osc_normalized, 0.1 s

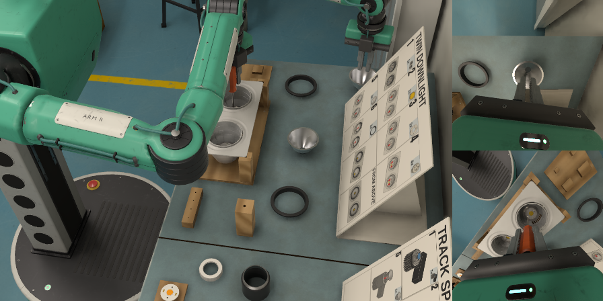R 489 70 948, -1 1 -100, 60 80 0, 25. L 806 252 881, 0 0 -100, 98 -17 0, 9. Base. Camera 738 -957 1868, -18 65 -74, 98 19 -6

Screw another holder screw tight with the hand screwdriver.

[0.001, 0.003, 0.006, 0.000, 0.000, 0.000, 1.00, 0.000, 0.000, 0.000, 0.000, 0.000, 0.000, 0.82, 0.000, 0.000, 0.000]
